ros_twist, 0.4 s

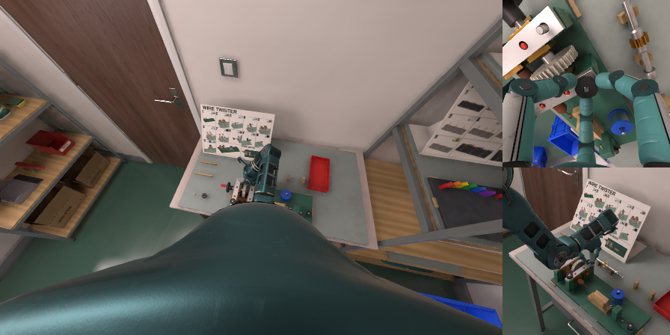R 460 18 124, 0 0 -100, 34 -94 0, 28, tips 0 -22 151, 19 11 151, -19 11 152. Base. Camera 96 5 912, 50 3 -87, 7 -100 0

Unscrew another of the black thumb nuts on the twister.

twist: {linear: {x: 0.000, y: 0.000, z: 0.000}, angular: {x: -0.01, y: 0.00, z: -0.50}}
gripper: {position: 0.030}
thumb: {thumb_x: 0.000, thumb_y: 0.000, thumb_z: 0.000}
index: {index_x: 0.002, index_y: 0.001, index_z: 0.002}
middle: {middle_x: 0.000, middle_y: 0.000, middle_z: 0.000}
cmd_vel: {linear: {x: 0.000, y: 0.000}, angular: {z: 0.000}}
